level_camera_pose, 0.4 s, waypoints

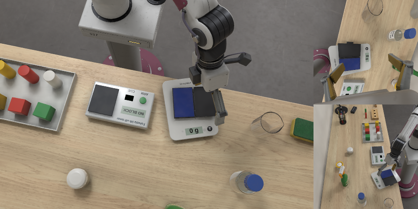R 157 746 219, 14 94 -32, 28 -35 -89, 144. Camera 903, 0 96 27, 100 0 0
R539687305514594468528465411144

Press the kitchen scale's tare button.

R539685306514593467528464411144
